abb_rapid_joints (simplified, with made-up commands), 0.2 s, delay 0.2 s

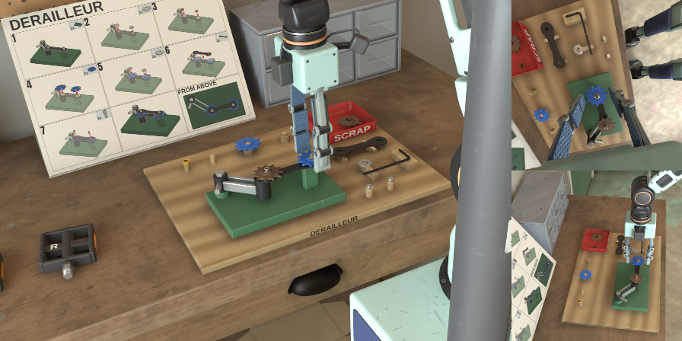R joints -8 17 -3 118 1 45 94, 439 38 980, 0 0 -100, -100 0 0, 56. Torso joints 374. Base. Camera -425 452 1555, 79 -29 -53, -40 -91 -9
MoveAbsJ [-7.7,17.3,-2.7,117.6,1.1,45.3,94.2], v10, fine, tool0;
g_MoveTo 56.5;
Set_torso [374.4];
Set_base [0.0,0.0,0.0];

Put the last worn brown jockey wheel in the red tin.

MoveAbsJ [-7.8,16.3,-2.8,117.1,1.0,46.7,94.3], v20, fine, tool0;
Set_base [0.0,-0.1,0.0];
